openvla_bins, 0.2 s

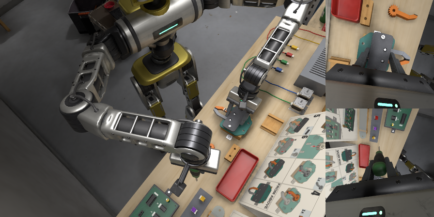R 91 163 596, 15 48 86, -95 -16 25, 29. L 294 37 876, -9 72 69, -76 -50 41, 55. Base. Camera 881, -15 -49 -86

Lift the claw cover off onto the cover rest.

128 128 128 128 128 128 0 127 127 125 128 128 128 105 128 128 128
